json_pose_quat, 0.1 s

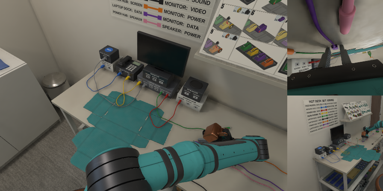R 687 -193 836, -14 76 -64, -98 -17 1, 27. Camera 226 -213 1555, 53 43 -73, 66 -76 3
{"arm": {"position": [0.687, -0.193, 0.836], "rotation": [0.271, -0.693, 0.582, 0.327], "gripper": 0.027}}

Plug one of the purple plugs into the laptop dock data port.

{"arm": {"position": [0.687, -0.191, 0.836]}}
